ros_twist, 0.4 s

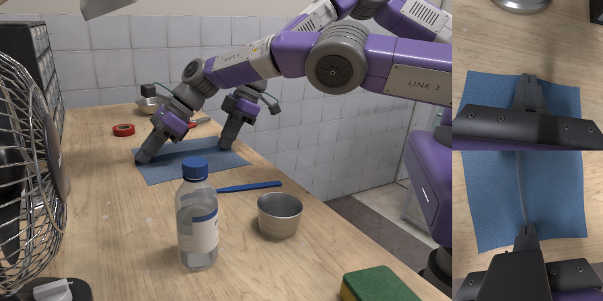R 593 41 898, 31 32 -89, 72 -70 0, 2. L 738 187 900, 47 47 -75, 71 -70 1, 2. Camera 342 706 1192, 32 -86 -40, -94 -35 1

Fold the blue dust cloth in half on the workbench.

right_twist: {linear: {x: -0.010, y: -0.007, z: 0.025}, angular: {x: 0.04, y: -0.03, z: 0.00}}
right_gripper: {position: 0.002}
left_twist: {linear: {x: -0.009, y: -0.010, z: 0.025}, angular: {x: 0.03, y: -0.01, z: 0.00}}
left_gripper: {position: 0.001}
